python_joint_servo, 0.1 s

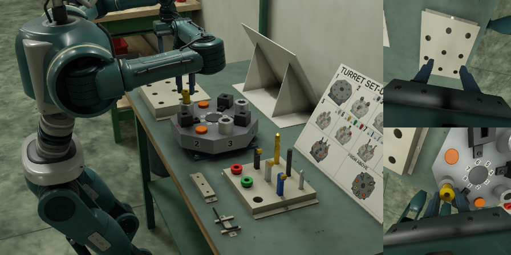R joints 95 5 -93 93 95 -87 43, 393 61 167, 0 0 -100, 70 -71 0, 33. L joints 93 66 -83 108 94 -99 -48, 425 320 212, 0 0 -100, -100 1 0, 61. Torso joints 409. Base. Camera -49 -1308 798, 28 84 -47, 94 -34 -4
right.servo_j([1.657, 0.092, -1.627, 1.625, 1.650, -1.519, 0.753])
right.gripper.move(0.033)
left.servo_j([1.616, 1.156, -1.443, 1.889, 1.643, -1.725, -0.843])
left.gripper.move(0.061)
torso.move(0.409)
base.move(0.000, 0.000, 0.000)

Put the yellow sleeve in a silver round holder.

right.servo_j([1.631, 0.091, -1.647, 1.626, 1.623, -1.498, 0.755])
right.gripper.move(0.023)
left.servo_j([1.615, 1.156, -1.443, 1.888, 1.643, -1.725, -0.843])
